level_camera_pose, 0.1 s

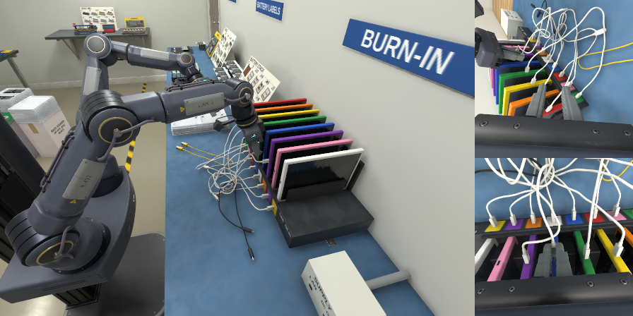R 71 451 584, 30 95 7, -24 0 97, 6. L -84 408 777, 52 61 -60, -40 79 46, 24. Base. Camera 607, 1 64 77, 100 -1 0
R518613396530595507476500597006 L479602444552561440460579546024 B500500500

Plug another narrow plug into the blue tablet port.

R518613396530595507476500597003 L479602444552562441460579547024
